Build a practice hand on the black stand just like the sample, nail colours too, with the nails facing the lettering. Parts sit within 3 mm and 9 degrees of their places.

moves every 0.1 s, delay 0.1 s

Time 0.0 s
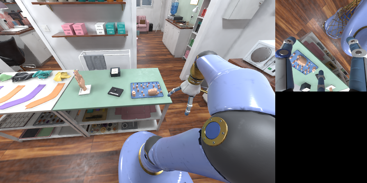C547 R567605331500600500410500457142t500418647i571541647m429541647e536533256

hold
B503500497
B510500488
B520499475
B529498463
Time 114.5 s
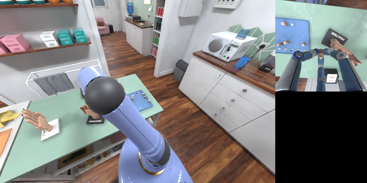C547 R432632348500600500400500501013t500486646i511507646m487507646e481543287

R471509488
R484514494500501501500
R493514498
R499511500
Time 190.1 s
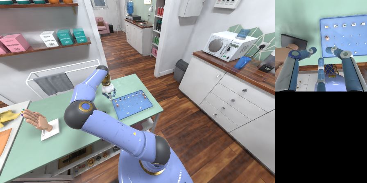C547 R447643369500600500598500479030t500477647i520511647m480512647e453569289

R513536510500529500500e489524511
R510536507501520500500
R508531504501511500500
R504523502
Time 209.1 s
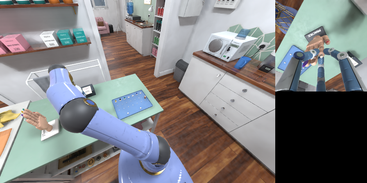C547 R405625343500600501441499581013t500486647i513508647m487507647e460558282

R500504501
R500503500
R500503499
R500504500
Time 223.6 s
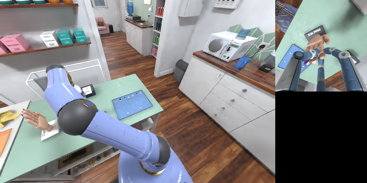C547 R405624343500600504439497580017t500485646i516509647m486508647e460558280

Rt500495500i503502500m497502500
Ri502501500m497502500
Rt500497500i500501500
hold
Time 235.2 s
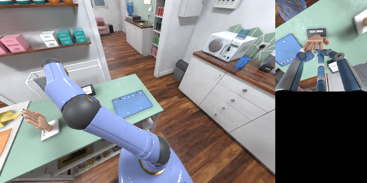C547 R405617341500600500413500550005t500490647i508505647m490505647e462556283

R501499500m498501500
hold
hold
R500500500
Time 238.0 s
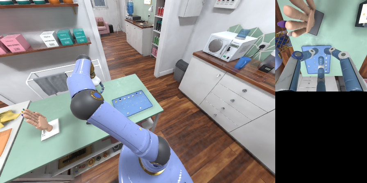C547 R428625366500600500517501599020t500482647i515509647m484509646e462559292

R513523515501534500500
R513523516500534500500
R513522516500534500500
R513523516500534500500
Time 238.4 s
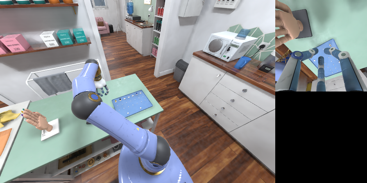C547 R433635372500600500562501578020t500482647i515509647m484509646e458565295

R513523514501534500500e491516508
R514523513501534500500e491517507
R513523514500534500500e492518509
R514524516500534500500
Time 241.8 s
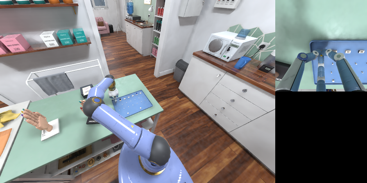C547 R447673387500600500600500492002t500493647i507504647m490505647e451589309

R500492500
R500485500
R500479500
R500478500
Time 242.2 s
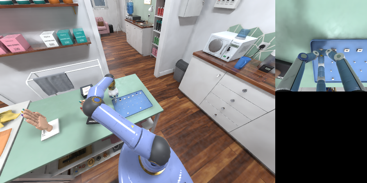C547 R447670387500600500600500492001t500493647i507505647m491506647e451587308

R501482499
R501489500
hold
hold
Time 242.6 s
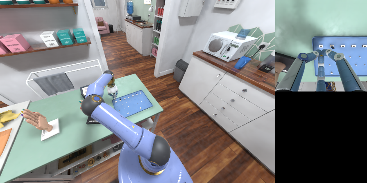C547 R447662387500600500600500492001t500493647i507505647m491506647e452583308

hold
hold
R498495497
R495488493500499500500
R491478487500494500500
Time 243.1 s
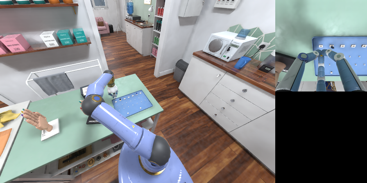C547 R447662387500600500600500492001t500493647i507505647m491506647e452583307

R488471483500488500500
R486467481500478500500e502481482
R485467482499470500500e504481484
R487469483499465500500e506481486
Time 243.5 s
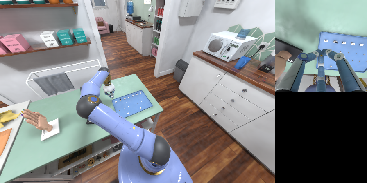C547 R442651381500600501600500510001t500493647i507505647m491506647e453576301

R489472485500464500500
R489475484500464500500
R489475485499464500500
R488474485499464500500
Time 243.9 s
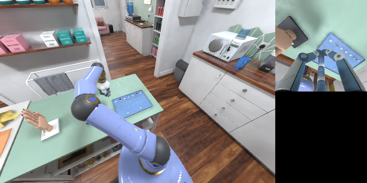C547 R436638373499600500578500563001t500493647i507505647m491506647e457565294

R488474486500465500500
R488474485500465500500e508488491
R488474485500464499500
R489476486500464499500
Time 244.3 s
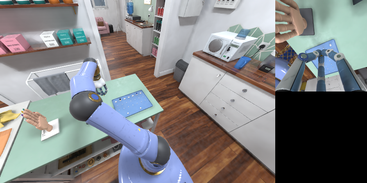C547 R432628367499600500542500591001t500493647i507505647m491506647e460560291

R489475486499464500500
R488476485499464500500
R488477484500464500500
R487478482500464500500e507491494
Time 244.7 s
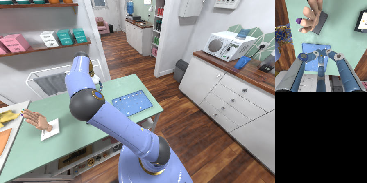C547 R427617361500600500485500599001t500493647i507505647m491506647e466554288

R488479482499465500500e506493495
R486481481499465500500t500505498i495498498m505496498e505494496
R484482479500465500500
R480486473500466500500i495496497m505496497
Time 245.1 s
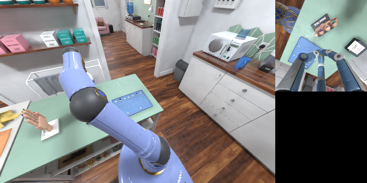C547 R422609354500600500443500582001t500493647i507505647m491506647e468552287

R477492470500470500500
R479505472499479500500
R482515477499488500500
R490519487
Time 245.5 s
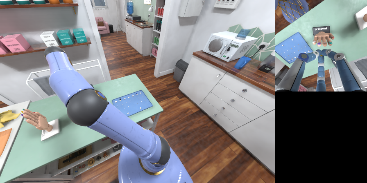C547 R413606343500600500414500552001t500494647i507504647m491506647e468550283

R496516495500499500500
R500511500
R501506501
R501503501
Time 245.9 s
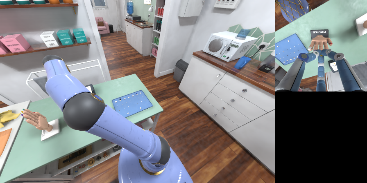C547 R411613339500600500412500548001t500494647i507504647m491506647e467551281

hold
hold
hold
R501501502
R501502504
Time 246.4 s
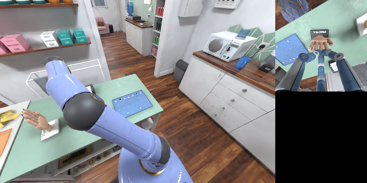C547 R411614339500600500412500548001t500494647i507504647m491506647e467551281

R501503505
R501503505
R500503503
R499502501
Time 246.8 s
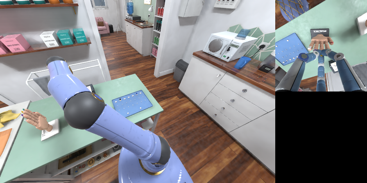C547 R411615341500600500412500548001t500494647i507504647m491506647e467552282

R499502500
R500503499t500504498i496497498m504497498
Rt500501499i499499499m501499499
R501500499t500499500i501500500m499500500
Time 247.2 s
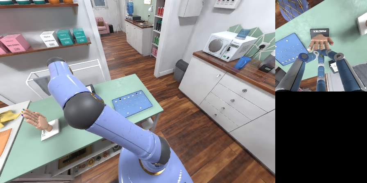C547 R411616341500600500412500548001t500493647i507504647m491505646e466552282

R500499500t500499500i501501500m498501500
Rt500498500i502501500m498501500
Rt500498500i502502500m498501500
Rt500497500m498501500
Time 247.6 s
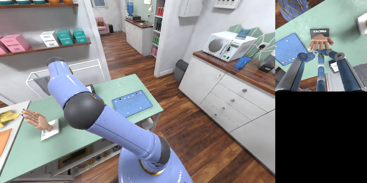C547 R411616341500600500412500548005t500491647i509505647m489507647e467552282

R501499500t500497499m499500500
Ri500500499m501499500
Rm502499500
Rm502499500
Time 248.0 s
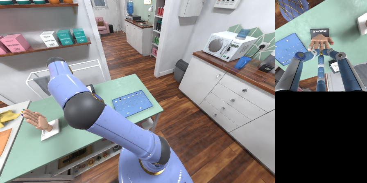C547 R411616341500600500412500548008t500488647i510506646m488507647e467552282

R500499500
R500494501t500501500
R500488500e499501499
R501482493
R501477484500499500500t500497500i503501500m498501500
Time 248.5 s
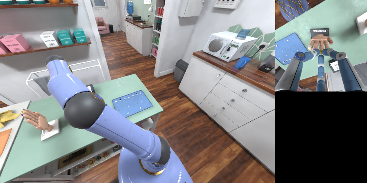C547 R411613341500600500412500548007t500489647i510506646m490506647e467552282

R501474474500498500500t500491500i508504500m493504500
R500476468500498500500t500486500i512507500m488507500
R500480468500498500500t500483500i515508500m485509500
R500484474t500483500i516509500m484509500
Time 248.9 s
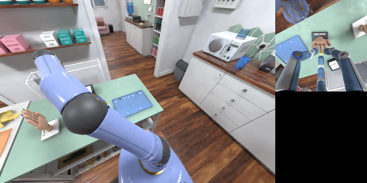C547 R411604332500600500411499546022t500480647i516509646m484509646e471547277

R500489482499499499500t500483500i516509500m484509500
R500493488t500483500i516509500m484509500
R500496494t500483500i516509500m485509500
Rt500489500
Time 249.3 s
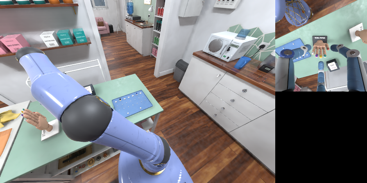C547 R411598323500600500411500545071t500455647i537522646m462522647e475545273

hold
hold
hold
R501502506t500503500i497498500m502498500
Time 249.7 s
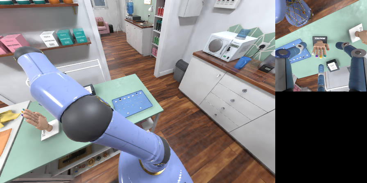C547 R411598323500600500411500545089t500447647i546526646m455526647e475545273

R503504513500498500500t500508500i492496500m507496500
R505508523500488500500t500512500i489494500m510494500
R507511529500477501500t500512500i489494500m510494500
R508514532500469500500t500512500i490494500m511494500e496504516
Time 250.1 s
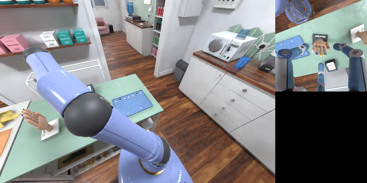C547 R413601331500600500404500530067t500459647i536521646m464521647e474546278

R508515531500467500500t500512500i490494500m511494500e495505516
R506518528501472500500t500513500i490494500m511494500e496506515
R505519523501479500500t500513500i490494500m511494500e497505512
R504518514500489500500t500506500i491495500m506496500
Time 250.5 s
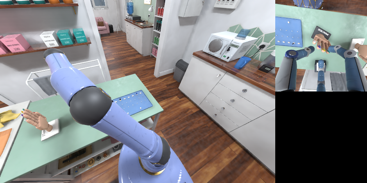C547 R415609343500600500401500490037t500475647i524514646m476514647e472548284

R502514505t500504500i496498500m505497500
R501508501m501499500
R500502500501500500500t500505498i497498498m505497498
Rt500501500i498499500m502499500
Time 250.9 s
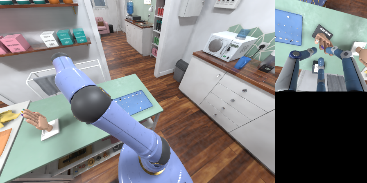C547 R416613344501600499401500487029t500479647i520512646m480511647e471549285

Rt500502499i497498499m503498499
R501500500t500503499i496498499m504498498
R501503499t500499501i500500501m500500501
R500507499500500501500t500498501m498501501
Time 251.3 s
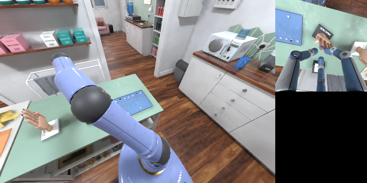C547 R416613344501600500401501487020t500482646i516509645m485509645e471548284

R500512499
R500515499
R500513499
R499509499
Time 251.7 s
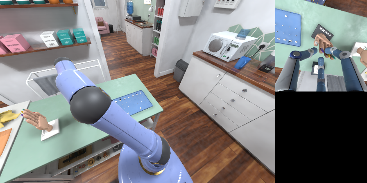C547 R416618344500600500401500487025t500480647i518510647m482510647e471548284

R500504500
hold
hold
hold
R500502500
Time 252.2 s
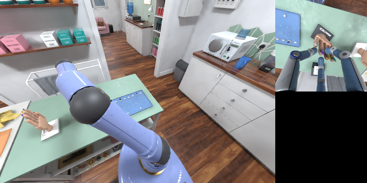C547 R416620344500600500401500487025t500480647i518510647m482510647e471549284

R500504501
R500506501500500499500
R500506501
R500506500
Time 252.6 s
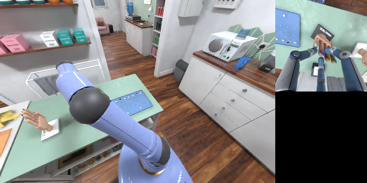C547 R416622344501600500401501487025t500480647i518510647m482510647e470549284

R501505499
R501503499
hold
hold
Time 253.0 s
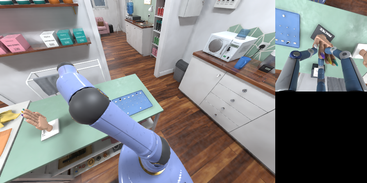C547 R416623344501600500401501487025t500480647i518510647m482510647e470549284

Rt500505500i495497500m504498500
hold
Rt500505500i495497500m504498500
Rt500505500i495497500m504497500
Rt500501499i498499499m502499499
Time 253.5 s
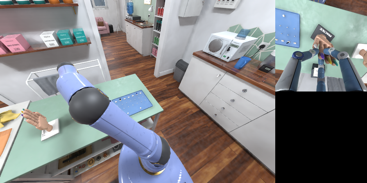C547 R416623344501600500401501487017t500484647i514508647m485509647e470549284

Rt500504498i494496496m506497497
R500500500500497500500t500506497i492495495m508496496
R500500500500493500500m507496496
R500500500500492500500
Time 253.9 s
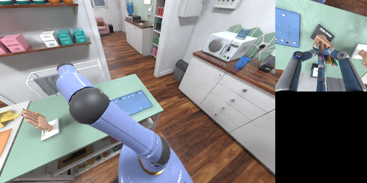C547 R416623344501600500402501482014t500485647i513507647m486508647e470549284

Ri493496497
Rt500502499i497498499m504498499
Rt500501500i500499500m500500501
Rt500499500i501500500m499501500
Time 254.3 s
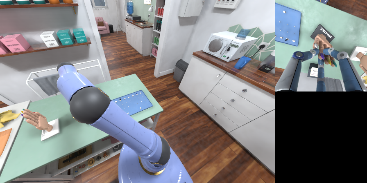C547 R416623344501600500402501478015t500485647i513507647m486508647e470549284

Rt500498500i501501500m499501500
Rt500498499i502501499m498501499
Rt500497500i502502500m498501500
Rt500496500i503502500m497502500
Rt500497500m499501500
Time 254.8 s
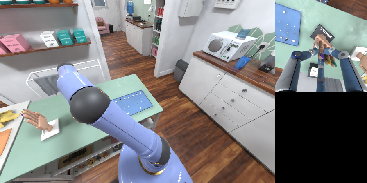C547 R416623344501600500402501478021t500482647i515509647m483509647e470549284

Ri502501500
hold
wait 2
R500498500
R500494500
